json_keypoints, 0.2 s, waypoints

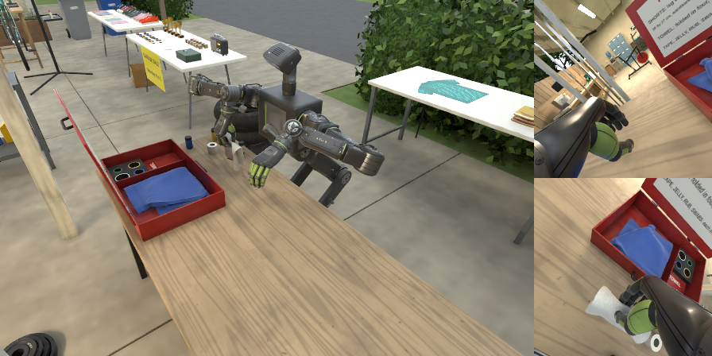R 331 -13 171, -40 -1 -92, 92 2 -40, 6, tips 16 39 123, 21 60 125, 4 60 125, -13 56 122, -28 57 109. L 431 335 205, 33 5 -94, -93 -17 -34, 24, tips 15 -27 125, 21 -66 125, 4 -66 125, -12 -67 122, -28 -68 110. Base. Camera 959 1114 890, -48 -66 -58, -81 59 0
{"right": {"points": [378.6, -11.4, 280.7, 318.4, -13.5, 176.0, 342.6, -12.8, 165.5], "thumb": [16.2, 38.6, 122.8], "index": [20.9, 60.0, 125.2], "middle": [4.2, 59.8, 124.7], "ring": [-13.0, 55.5, 122.0], "little": [-27.8, 57.2, 109.3]}, "left": {"points": [391.6, 328.7, 317.9, 410.9, 331.5, 197.4, 451.8, 338.9, 212.2], "thumb": [15.0, -27.2, 124.6], "index": [20.9, -66.2, 125.4], "middle": [4.2, -66.4, 125.0], "ring": [-12.5, -66.6, 121.8], "little": [-27.8, -68.4, 109.5]}, "base": [0.0, 0.0, 0.000]}

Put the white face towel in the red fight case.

{"right": {"points": [386.3, -31.8, 301.9, 330.9, -33.0, 194.9, 349.4, -32.7, 187.2], "thumb": [17.1, 50.5, 118.4], "index": [20.0, 51.1, 122.3], "middle": [4.4, 56.4, 123.4], "ring": [-13.0, 55.2, 122.0], "little": [-27.8, 57.9, 109.3]}, "left": {"points": [391.4, 328.8, 318.0, 410.8, 331.7, 197.6, 451.6, 339.0, 212.4], "thumb": [15.0, -27.3, 124.6], "index": [20.9, -66.7, 124.9], "middle": [4.2, -66.5, 124.9], "ring": [-12.5, -66.8, 121.8], "little": [-27.7, -68.6, 109.5]}}
